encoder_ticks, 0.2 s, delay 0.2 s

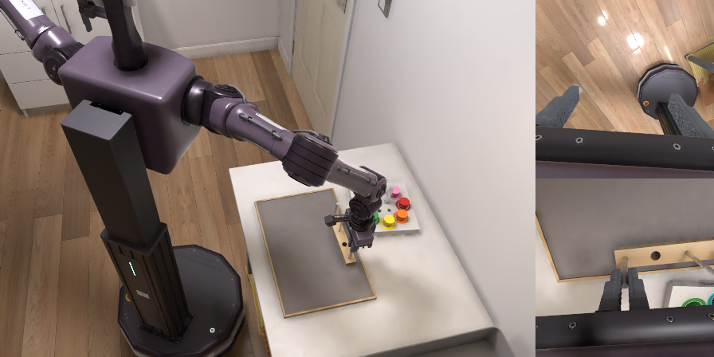R joints 60 123 -110 102 -42 8 125, 101 -611 98, 0 0 -100, 83 56 0, 8. L joints -20 124 16 103 -74 29 118, 436 421 343, 0 0 -100, 0 -100 0, 110. Torso joints 818. Base. Camera -688 -643 1302, 59 23 -77, 38 -92 2
2727,3447,801,3203,1565,2134,3469,8,1815,3462,2233,3217,1201,2381,3389,110,818,0,0,2048

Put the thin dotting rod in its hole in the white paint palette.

2721,3459,816,3213,1553,2136,3468,0,1815,3461,2232,3217,1201,2380,3388,110,818,0,0,2048
